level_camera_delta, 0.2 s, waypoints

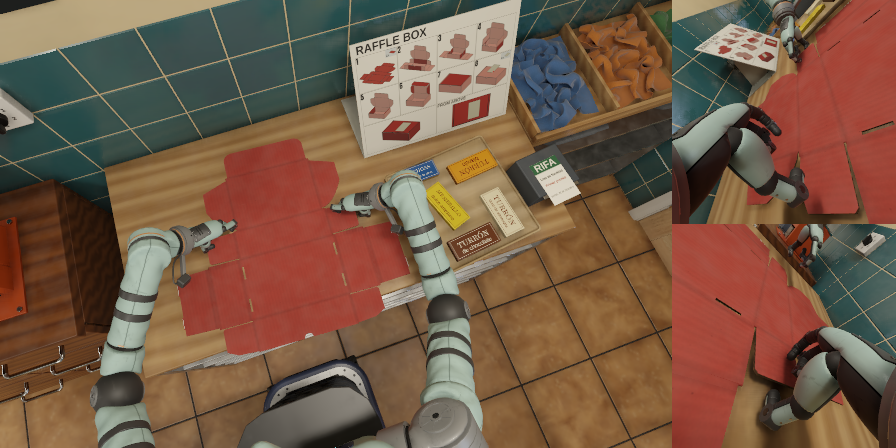R 39 1005 341, -14 99 1, -98 -14 11, 29, tips 13 11 90, 13 68 91, 5 37 63. L -266 955 261, 10 99 9, -75 14 -65, 31, tips 13 -9 93, 13 -70 93, 6 -36 63. Base. Camera 1010, 0 95 30, 100 -1 0

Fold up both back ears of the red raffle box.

R493504497500500500501t500501500i500500500m500500500 L481502491500500500498t500499498i500500498m499500500 B500500500
